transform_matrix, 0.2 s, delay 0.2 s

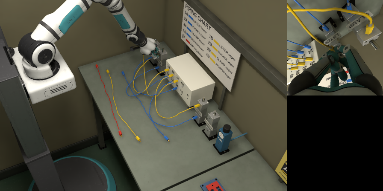R 729 134 152, 60 -4 -80, 80 -4 60, 24, tips 0 32 89, 9 -4 145, -3 -11 124, 8 -14 107, -10 -4 145. Base. Camera -77 -1137 1398, 34 60 -73, 87 -49 0
matrix: 0.056 0.800 0.598 0.729 0.998 -0.043 -0.037 0.134 -0.004 0.599 -0.801 0.152; gripper: 0.024; thumb: 0.000 0.032 0.089; index: 0.009 -0.004 0.145; middle: -0.003 -0.011 0.124; ring: 0.008 -0.014 0.107; little: -0.010 -0.004 0.145
base: 0.000 0.000 0.000

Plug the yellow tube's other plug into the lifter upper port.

matrix: 0.057 0.797 0.602 0.732 0.998 -0.043 -0.038 0.133 -0.004 0.603 -0.798 0.153; gripper: 0.030; thumb: 0.000 0.028 0.100; index: 0.016 -0.006 0.145; middle: -0.012 -0.016 0.111; ring: 0.012 -0.016 0.094; little: -0.017 -0.006 0.145
